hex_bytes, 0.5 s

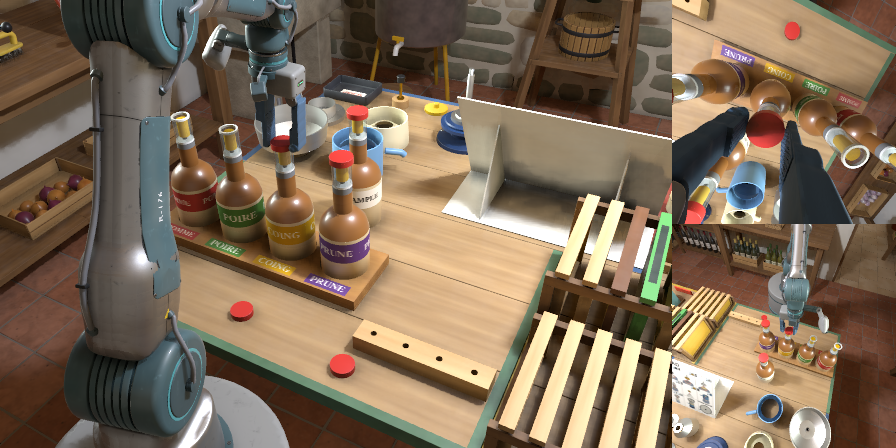R -140 557 982, -7 100 3, -90 -8 43, 42. Base. Camera 829, -3 61 79, 100 4 0

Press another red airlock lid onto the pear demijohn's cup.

806819745800800800658800800800
